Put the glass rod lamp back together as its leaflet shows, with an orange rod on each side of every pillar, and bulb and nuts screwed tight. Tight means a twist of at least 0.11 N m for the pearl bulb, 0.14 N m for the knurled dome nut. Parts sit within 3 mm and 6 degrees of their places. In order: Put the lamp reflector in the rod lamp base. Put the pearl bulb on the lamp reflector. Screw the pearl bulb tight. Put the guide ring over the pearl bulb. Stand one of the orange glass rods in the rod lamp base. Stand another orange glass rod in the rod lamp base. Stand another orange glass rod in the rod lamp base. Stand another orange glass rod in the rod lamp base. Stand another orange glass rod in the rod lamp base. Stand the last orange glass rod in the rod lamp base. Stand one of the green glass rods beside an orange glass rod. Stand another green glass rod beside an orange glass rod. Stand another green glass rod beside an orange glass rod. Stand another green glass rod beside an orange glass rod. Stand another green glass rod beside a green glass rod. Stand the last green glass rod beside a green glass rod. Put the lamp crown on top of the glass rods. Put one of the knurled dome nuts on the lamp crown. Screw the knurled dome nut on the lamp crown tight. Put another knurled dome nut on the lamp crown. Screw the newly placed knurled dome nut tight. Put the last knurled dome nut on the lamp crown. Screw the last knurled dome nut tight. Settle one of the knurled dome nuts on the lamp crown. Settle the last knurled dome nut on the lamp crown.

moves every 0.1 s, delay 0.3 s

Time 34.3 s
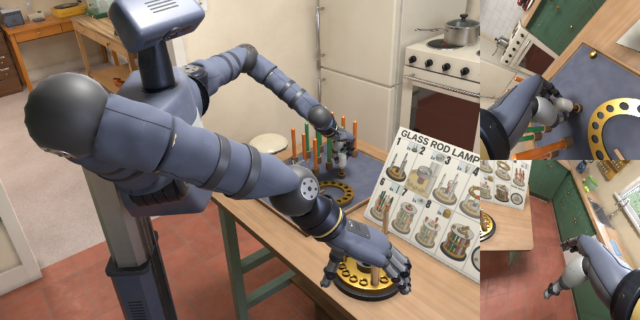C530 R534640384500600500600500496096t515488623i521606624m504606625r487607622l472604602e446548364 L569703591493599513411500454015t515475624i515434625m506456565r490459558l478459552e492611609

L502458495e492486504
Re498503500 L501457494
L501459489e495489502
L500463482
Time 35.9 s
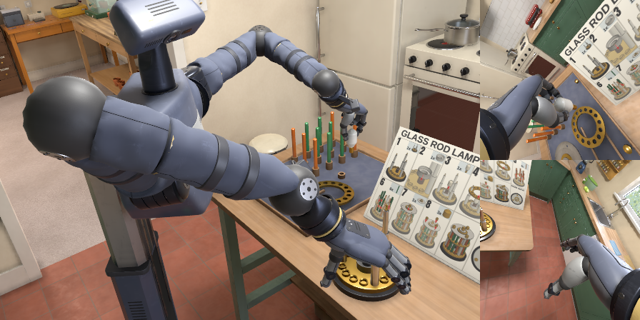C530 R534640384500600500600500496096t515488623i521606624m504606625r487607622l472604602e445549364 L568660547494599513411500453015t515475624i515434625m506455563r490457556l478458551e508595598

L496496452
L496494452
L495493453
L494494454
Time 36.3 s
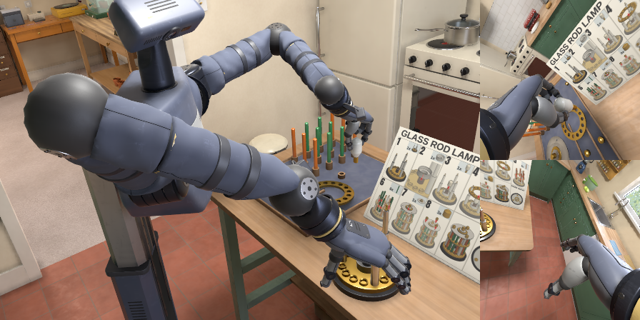C530 R534640384500600500600500496096t515488623i521606624m504606625r487607622l472604602e446548364 L566657526493599513412500453015t515475624i515434625m506455563r490457556l478458551e521592583

L494496454
L494498454
L494499455e508493456
L493501457e504487456
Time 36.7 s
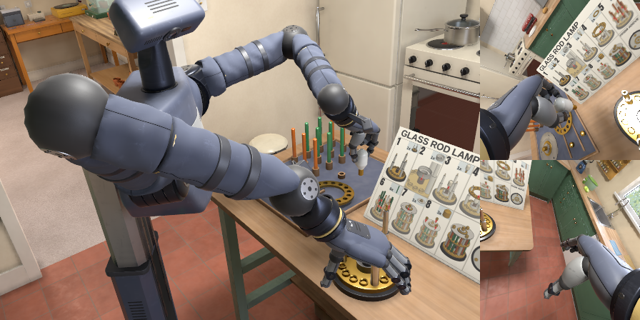C530 R534640384500600500600500496096t515488623i521606624m504606625r487607622l472604602e446548364 L565655506493599513412500453015t515475624i515434625m506455563r490457556l478458551e530591566

L493501461
L494501466
L496506473
L499513480
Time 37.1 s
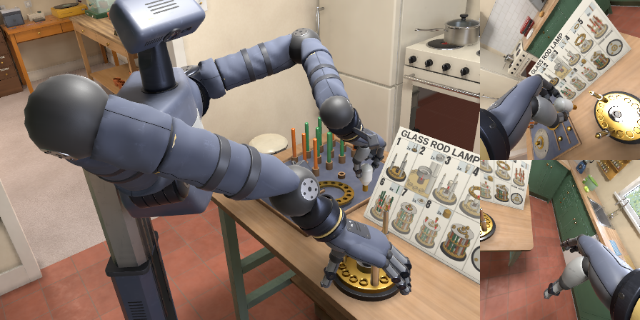C530 R534640384500600500600500496096t515488623i521606624m504606625r487607622l472604602e446548364 L562654484493599513411500453015t515475624i515434625m506455563r490457556l478458551e535588542

L501520487
L501525494
L500528498
L499530499
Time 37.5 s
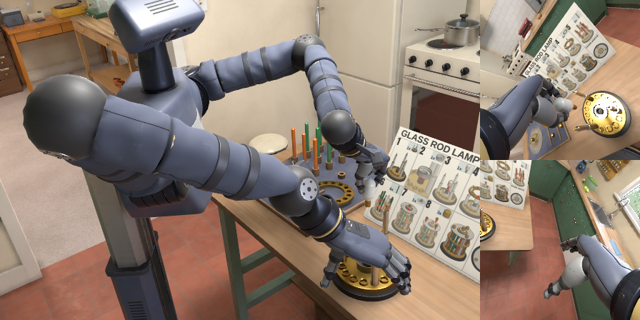C530 R534640384500600500600500496096t515488623i521606624m504606625r487607622l472604602e446548364 L561658473493599513412500453015t515475624i515434625m506455563r490457556l478458551e535592532

L499530499
L500529499
L500528499e501522498
L500528500
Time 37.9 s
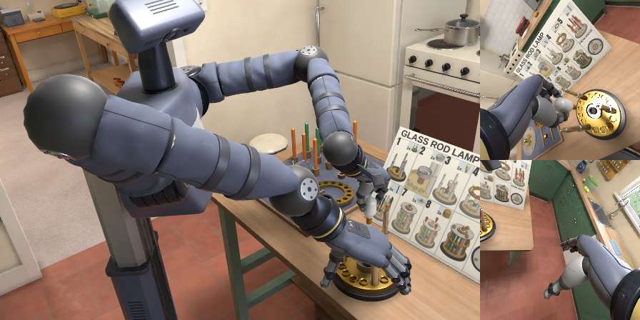C530 R534640384500600500600500496096t515488623i521606624m504606625r487607622l472604602e446548364 L561671471493599513411500453015t515475624i515434625m506455563r490457556l478458551e536599530

L500528501
L500526502
L500523502
L500517501
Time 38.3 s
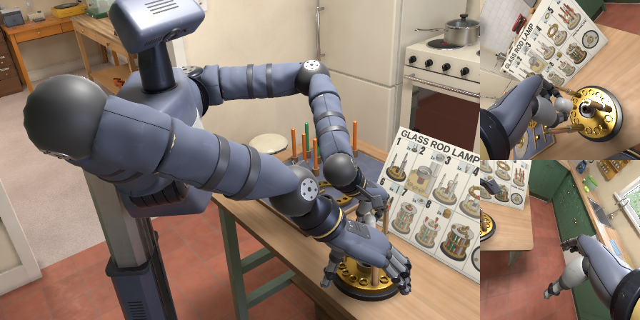C530 R534640384500600500600500496096t515488623i521606624m504606625r487607622l472604602e446548364 L561683471493599513411500453015t515475624i515434625m506455563r490457556l478458551e536608528

L500511500
hold
hold
Lt500489497
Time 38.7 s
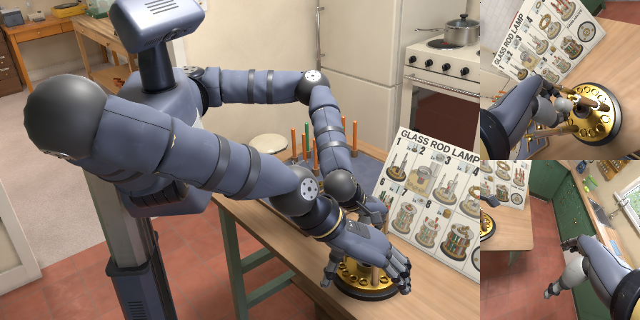C530 R534640384500600500600500496096t515488623i521606624m504606625r487607622l472604602e446548364 L561692471493599512411500454015t515475624i515434625m506455563r490457556l478458551e536612527

hold
hold
L500501499
L499503498
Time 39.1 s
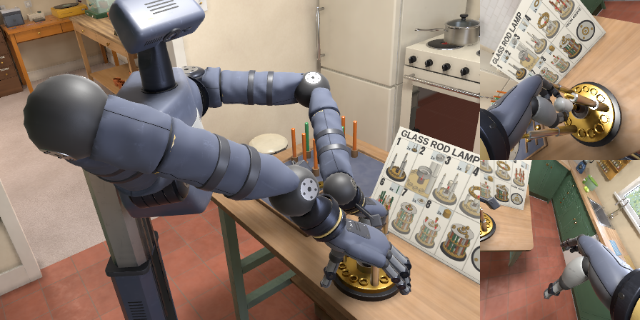C530 R534640384500600500600500496096t515488623i521606624m504606625r487607622l472604602e446548364 L561693471493599512411500454015t515475624i515434625m506455563r490457556l478458551e536612527

L498503498
L498502499
L499502500
L499503500
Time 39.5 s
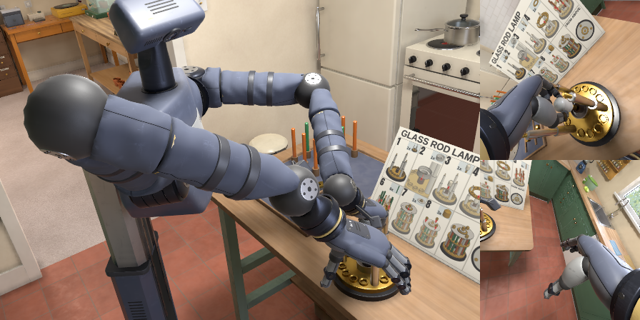C530 R534640384500600500600500496096t515488623i521606624m504606625r487607622l472604602e446548364 L561694471493599512411500454015t515475624i515434625m506455563r490457556l478458551e536613526

hold
hold
hold
hold
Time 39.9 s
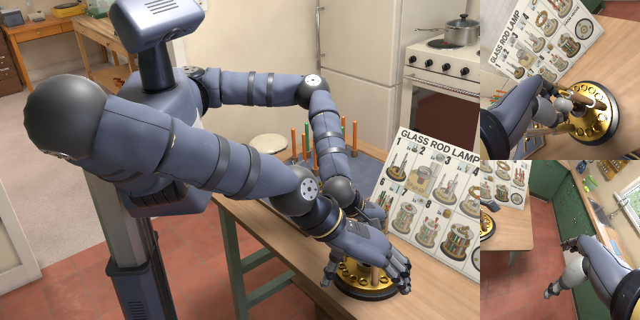C530 R534640384500600500600500496096t515488623i521606624m504606625r487607622l472604602e446548364 L561695471493599512411500454015t515475624i515434625m506455563r490457556l478458551e536614526

hold
L501500500
L502500500
L501501500
L500502500
L500502500
L500502500
L500503500e500506502
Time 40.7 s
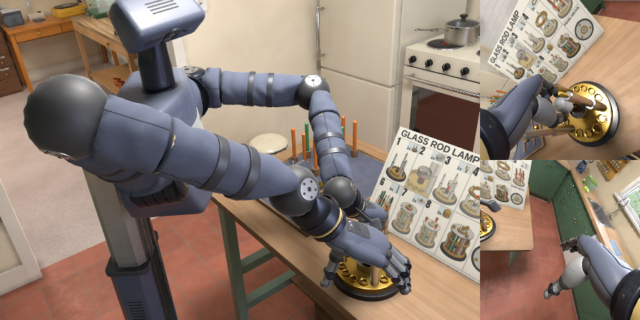C530 R534640384500600500600500496096t515488623i521606624m504606625r487607622l472604602e446548364 L561695471493599512411500453015t515475624i515434625m506455563r490457556l478458551e536614526

L500503500
hold
hold
hold
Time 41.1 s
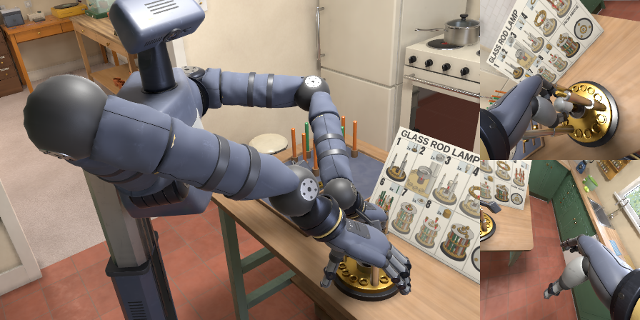C530 R534640384500600500600500496096t515488623i521606624m504606625r487607622l472604602e445549364 L561696470493599512411500454015t514475624i515434625m506455563r490457556l478458551e536615526

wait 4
L499500501
hold
hold
hold
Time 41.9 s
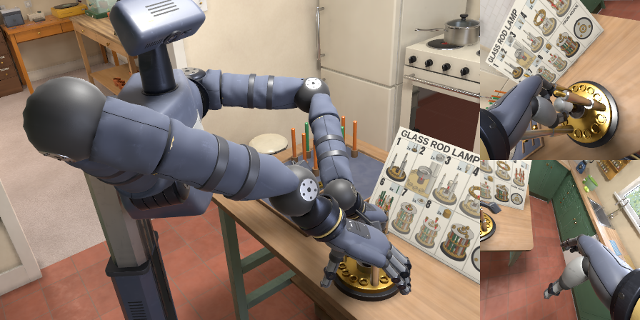C530 R534640384500600500600500496096t515488623i521606624m504606625r487607622l472604602e445549364 L561697471493599512411500454015t514475624i515434625m506455563r490457556l478458551e536616526

L500501500
L500502500
L499502500
L498502500
hold
L498502500
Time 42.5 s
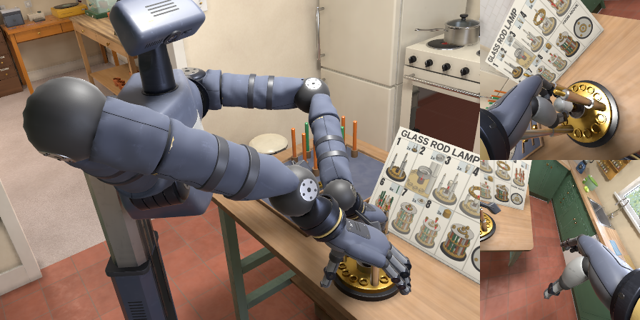C530 R534640384500600500600500496096t515488623i521606624m504606625r487607622l472604602e445549364 L561697471493599512411500453015t514475624i515434625m506455563r490457556l478458551e536616526

hold
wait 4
L499501500500502500500
L499501500500505500500
L500501500500507500500
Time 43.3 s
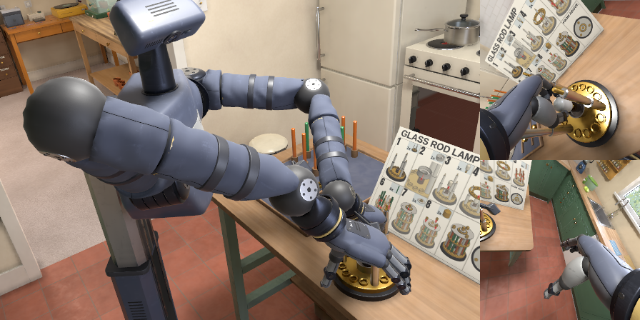C530 R534640384500600500600500496096t515488623i521606624m504606625r487607622l472604602e445549364 L561698471494599512411500453015t514474624i515433625m506455563r490457556l478458551e535616526

L500501500500509501500
L499501501500511501500e501500509
L499501501500512500500
L499502500500513500500
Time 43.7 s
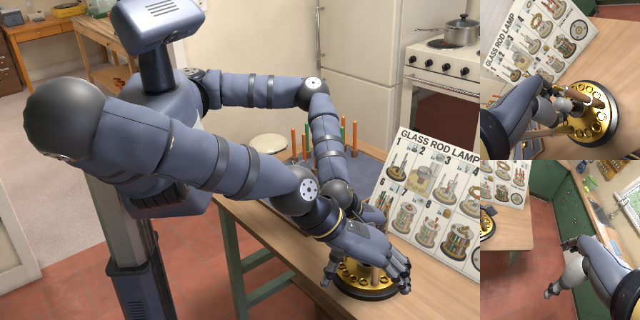C530 R534640384500600500600500496096t515488623i521606624m504606625r487607622l472604602e445549364 L561698471495599513408500461015t515474624i515433625m506455563r490457556l478458551e536615527

L499501500500514500500
L499501500500515500500
L499502499500515500500
L499502499500514500500
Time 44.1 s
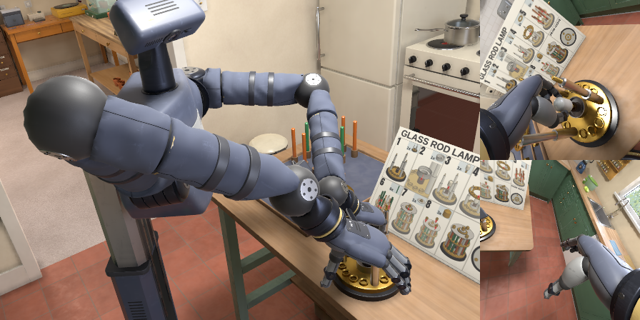C530 R534640384500600500600500496096t515488623i521606624m504606625r487607622l472604602e445549364 L561698471498599514402500481015t515474623i515433625m506455563r490457556l478458551e536614531

L498502500500514501500
L499501500500515501500
L499501500500515500500
L499501500499514500500
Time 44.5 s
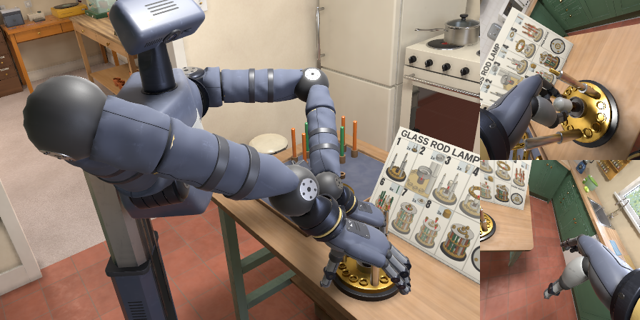C530 R534640384500600500600500496096t515488623i521606624m504606625r487607622l472604602e445549364 L561698471501599515400500502015t514474623i515433625m506455563r490457556l478458551e537611535

L499501500500514500500
L498501501500514501500e499502514
Re501499499 L498501501500514501500e499508518
L499502501500514500500t502491498i502513497
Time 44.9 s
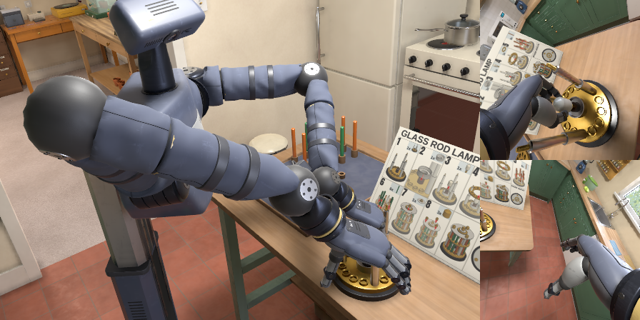C530 R534640384500600500600500496096t515488623i521606624m504606625r487607622l472604602e445549364 L561698471504599514403501524015t514474623i515433625m506455563r490457556l478458551e537609540

L499501500500515500500
L499501500500515500500
L499501500500514500500
L499501500500514501500
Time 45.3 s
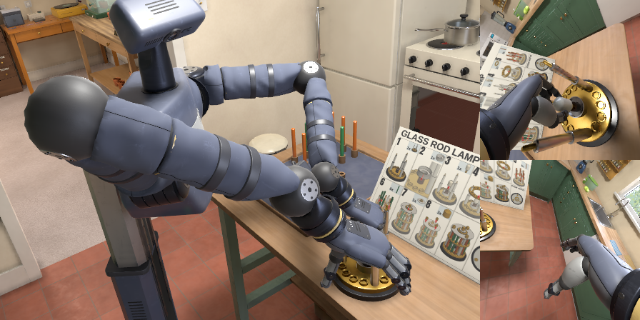C530 R534640384500600500600500496096t515488623i521606624m504606625r487607622l472604602e446549364 L561698471507599513410500544015t515474623i515433625m506455563r490457556l478458551e536610546

L499501500500514501500
L499501500500514500500
L499501501500515500500
L499501501500515500500
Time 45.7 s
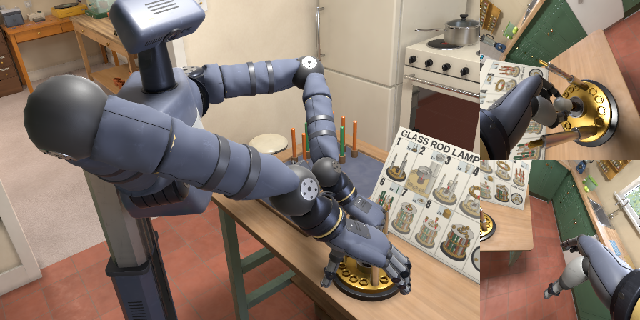C530 R534640384500600500600500496096t515488623i521606624m504606625r487607622l472604602e446549364 L561698471509599512420500560015t515474623i515433625m506455563r490457556l478458551e536608548

L499501501500514501500e498500509
L499501501500513501500
L499501500499513500500e499501507
L499501501500511500500
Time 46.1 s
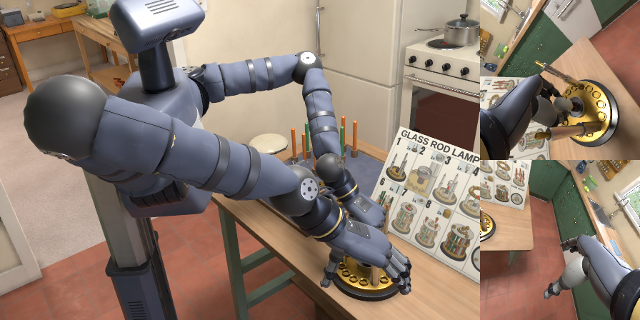C530 R534640384500600500600500496096t515488623i521606624m504606625r487607622l472604602e446549364 L561698471512599510437500578015t515474623i515433625m506455563r490457556l478458551e535605553

L499501501500509500500e499501504
L499501500500507500500
L500500500500504501500e499503503
L500500500500502500500
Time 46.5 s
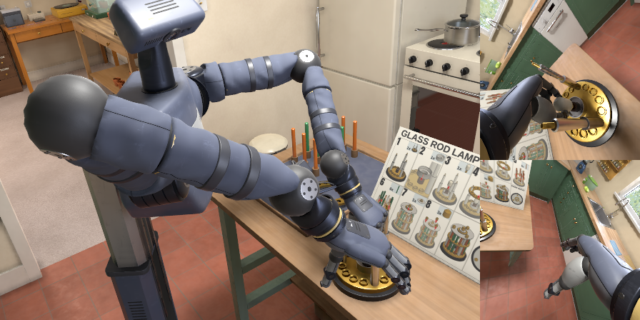C530 R534640384500600500600500496096t515488623i521606624m504606625r487607622l472604602e446549364 L561698471514599507451500587015t515474623i515433625m506455563r490457556l478458551e535605555

L500501500500501500500
Lt500490498i502513497
hold
hold
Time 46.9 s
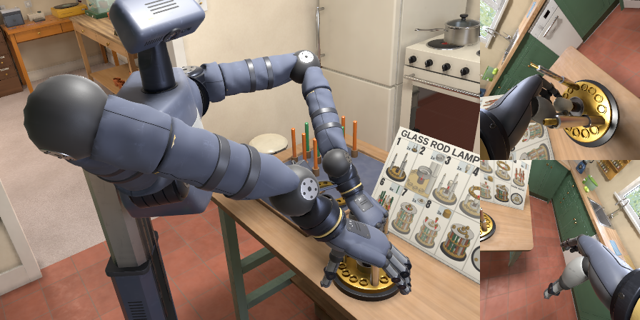C530 R534640384500600500600500496096t515488623i521606624m504606625r487607622l472604602e446549364 L561698471514599506454501589015t515474624i515433625m506455563r490457556l478458551e534606556

hold
Lt500495499i501506499
Lt500499500i500499500
Lt500501500i500498500
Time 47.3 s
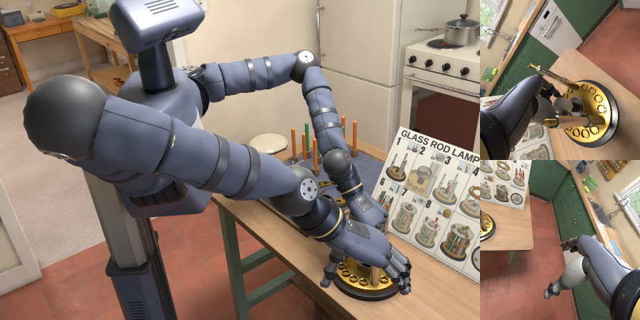C530 R534640384500600500600500496096t515488623i521606624m504606625r487607622l472604602e446549364 L561698471513599506455500589016t515475624i515433626m506455563r490457556l478458551e534606556

Lt500503500i500497500
L500500500t500504500i500497500
Lt500507500i500493500m500501503r500501502l500501501
Lt500504500m500501506r501503503l501503503
Lm500500507r500502506l500501504
Lt501501501m500500506r500501504l500501503
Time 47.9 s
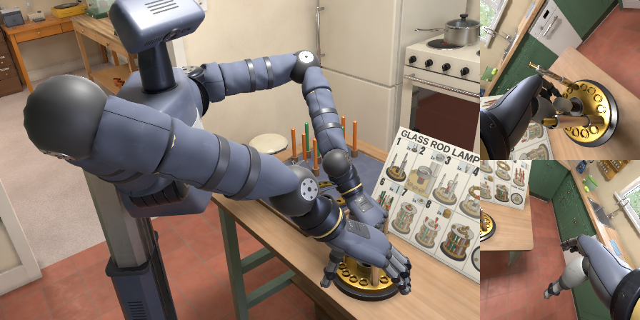C530 R534640384500600500600500496096t515488623i521606624m504606625r487607622l472604602e446549364 L561698471513599507455500589022t514479624i515428626m506455563r490457556l478458551e534606556

Lm500500506l500499504
Lr500499504l501501504
Ll501501504
hold
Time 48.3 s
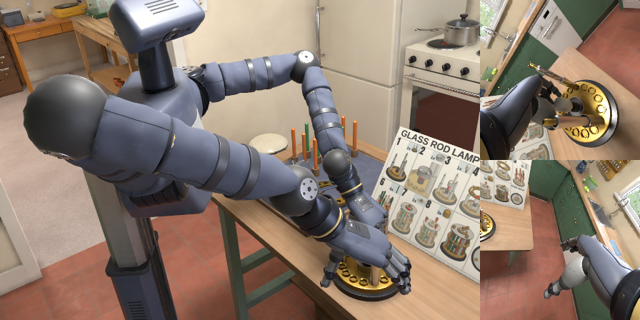C530 R534640384500600500600500496096t515488623i521606624m504606625r487607622l472604602e446549364 L561698471513599507455500589027t515482625i515424626m506456571r490459561l478460555e534606556

Lr500500502
Lr500501501
L500500500500498500500
L500500500500495500500
L500500501500492500500
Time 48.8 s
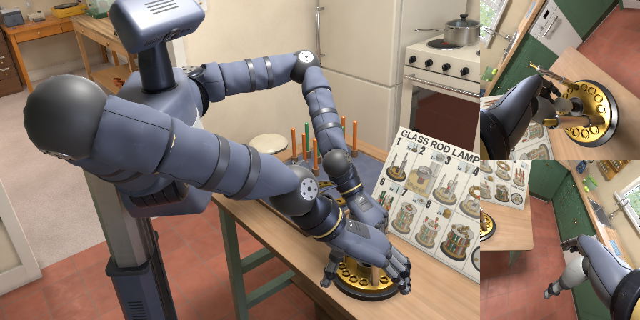C530 R534640384500600500600500496096t515488623i521606624m504606625r487607622l472604602e446549364 L561698471513599507455500589027t515482625i515424626m506456574r490459565l479461559e534606556

L500499500500489500500
L500500500500486500500
L500500500500483500500
L500500500500481500500
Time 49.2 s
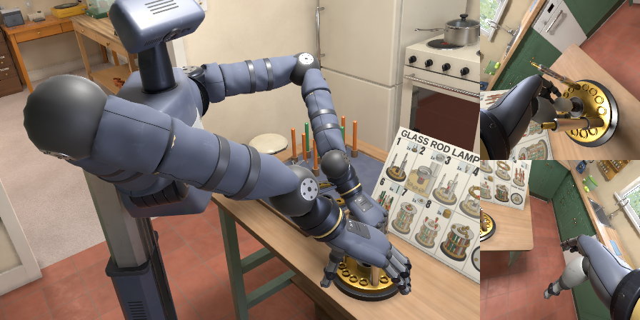C530 R534640384500600500600500496096t515488623i521606624m504606625r487607622l472604602e446549364 L561698471512599508445500583027t515482625i515424626m506456574r490460566l479461559e534609556

L500500500500481500500
L500500500500481500500
L500499499500481500500
L500499499500481499500
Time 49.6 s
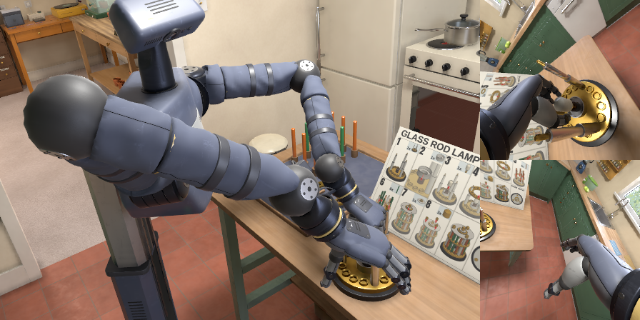C530 R534640384500600500600500496096t515488623i521606624m504606625r487607622l472604602e446549364 L561698471509599511424500565027t515482625i515424626m506456574r490460566l479461559e534614554

L500500500501481499500
L501500500501481500500
L501500499500481500500
L501500500500481500500
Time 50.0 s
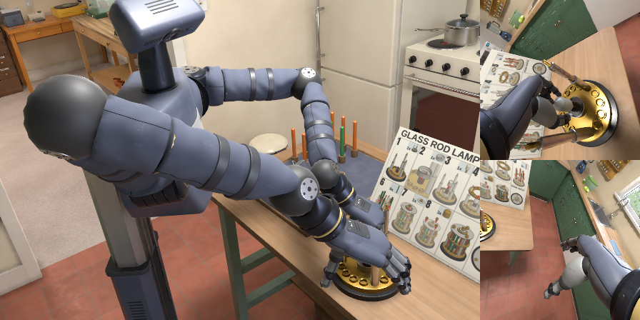C530 R534640384500600500600500496096t515488623i521606624m504606625r487607622l472604602e446549364 L561698471506599513409501541027t515482625i515424626m506456574r490460566l479461559e535618549

L500500500500482500500
L500500500500482500500
L501499500500481500500
L500499500501481500500
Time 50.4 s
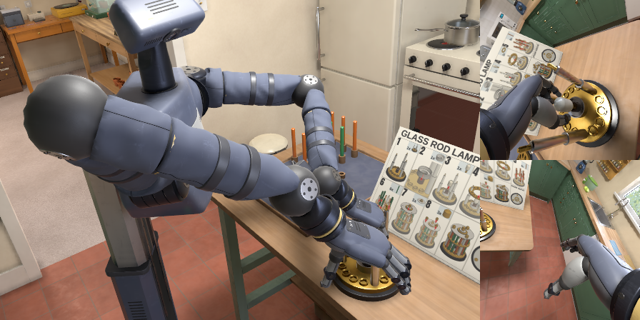C530 R534640384500600500600500496096t515488623i521606624m504606625r487607622l472604602e446549364 L561698471502599514401500513027t515482625i515424626m506456574r490460566l479461559e535621543

L500499501501481500500
L500499501500481500500
L500499501500481500500
L500499500500481500500
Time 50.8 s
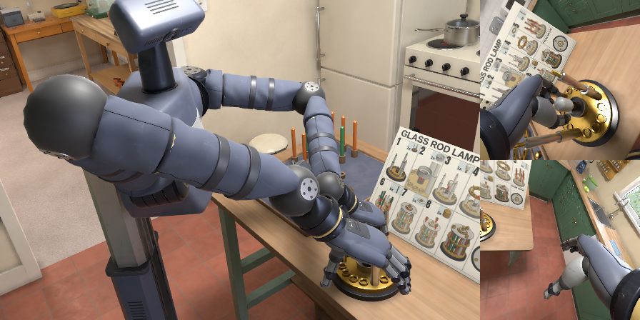C530 R534640384500600500600500496096t515488623i521606624m504606625r487607622l472604602e446549364 L561697471498599514401500484027t515482625i515424626m506456574r490460566l479461559e535624537

L500500500500481500500
L500500500500481500500
L500500500500481500500
L501499500500482500500
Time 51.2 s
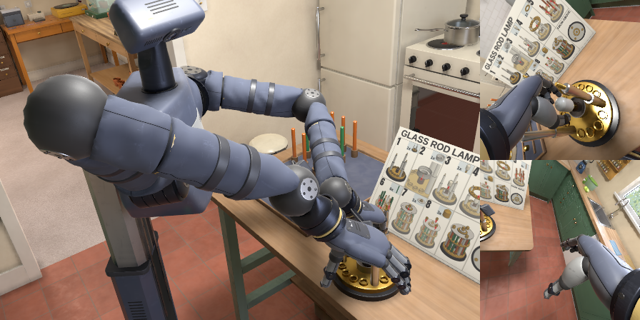C530 R534640384500600500600500496096t515488623i521606624m504606625r487607622l472604602e446549364 L561697471494599513410500456027t515482625i515424626m506456574r490460566l479461559e534626531

L500499500500482500500e495511488
L500499501501481500500
L500500501500481500500
L501500501500481500500
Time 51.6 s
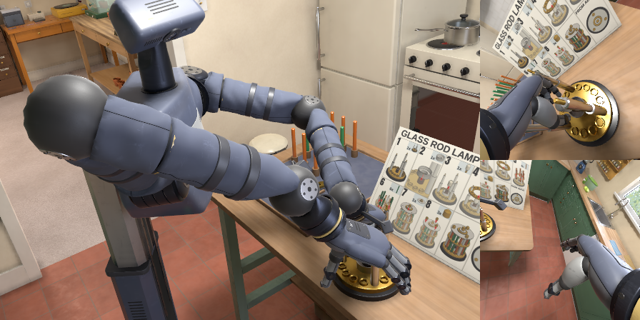C530 R534640384500600500600500496096t515488623i521606624m504606625r487607622l472604602e446548364 L561697471490599510426500433027t515482625i515424626m506456574r490460566l479461559e532630526

L500500500500481500500
L500499500500481500500
L500499501500481500500
L500499501500481500500
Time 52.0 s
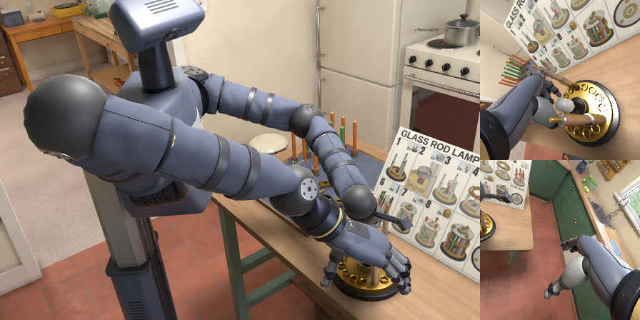C530 R534640384500600500600500496096t515488623i521606624m504606625r487607622l472604602e446548364 L561697471488599507449500414027t515482625i515424626m506456574r490460566l479461559e530632520

L500499501500482500500e499497490
L500499501500483500500
L500499500500485500500e500494492
L499500500500488500500
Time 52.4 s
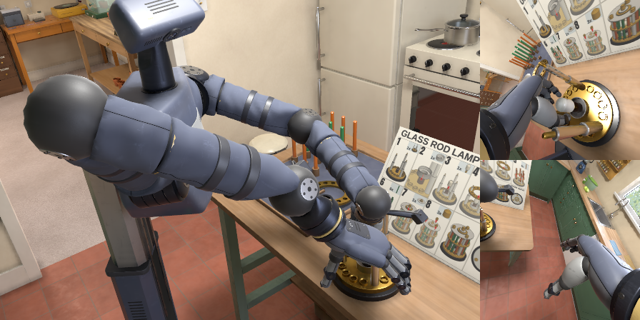C530 R534640384500600500600500496096t515488623i521606624m504606625r487607622l472604602e446549364 L560696471486599503475500403027t515482625i515424626m506456574r490460566l479461559e529633516

L500500501500492500500
L500500501500495500500
hold
hold
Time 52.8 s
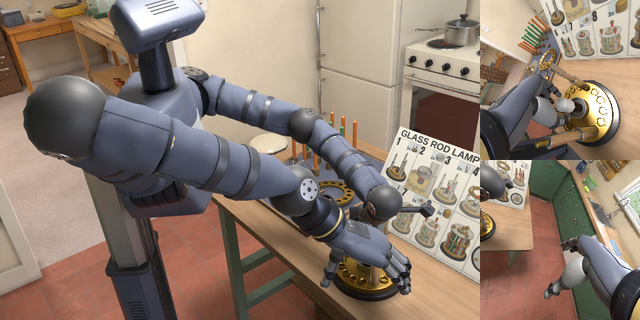C530 R534640384500600500600500496096t515488623i521606624m504606625r487607622l472604602e445549364 L560696471486599501493500400027t515482625i515424626m506456574r490460566l479461559e529632513

hold
Lt500494500i501506500
hold
Lt500494500i500506500
Lt500494500i500506500
Lt500499500i500506500
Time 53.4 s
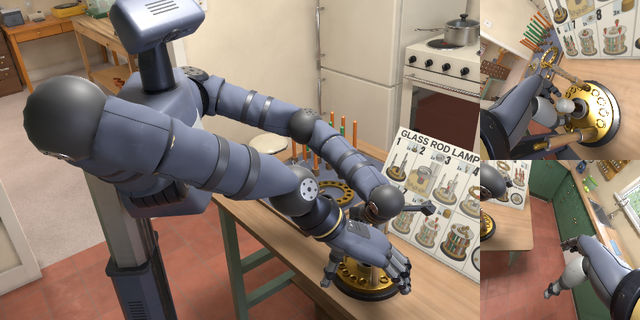C530 R534640384500600500600500496096t515488623i521606624m504606625r487607622l472604602e445549364 L561696471486599501495500400026t515481625i515425626m506456574r490460566l479461559e529632513

Li500506500
Lt500497499i500502499
Lt500491498i500505498
Lt501486497i501509497m500500497r500500497l500500498
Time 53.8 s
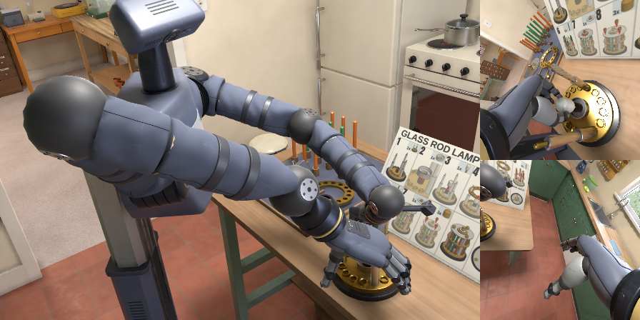C530 R534640384500600500600500496096t515488623i521606624m504606625r487607622l472604602e445549364 L560696471486599501495500400017t515476625i515432626m507456574r490460566l479461559e529632513

Lt501485496i502511497l501500497
Lt501486497m500500497r500500497
Li502511497m500500497r500500497l501499497
Lm500500497r500500497
Lm500500497l500500498
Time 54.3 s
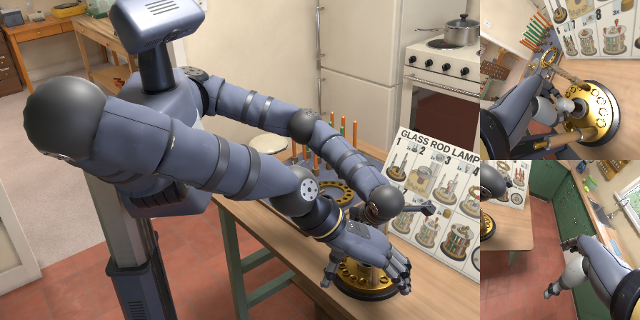C530 R534640384500600500600500496096t515488623i521606624m504606625r487607622l472604602e445549364 L560696471486599501495500400014t515474624i516434625m507456571r490460563l479461557e529632513

Lm500500497r500500497l500500498
L500499501500501500500
L500500501500503500500m500500497r500499497l500499498
L500500500500506500500
L500499500500509500500m500500497l500499498
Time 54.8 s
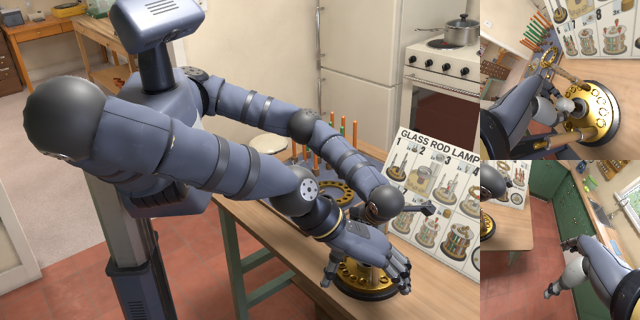C530 R534640384500600500600500496096t515488623i521606624m504606625r487607622l472604602e445549364 L560696471486599501495500400015t515475625i516434625m507456567r490460559l479460554e529632513

L500500500500511500500
L500500500500513500500m500499498r500499499l500499499
L500500500500515500500
L500500500500515500500
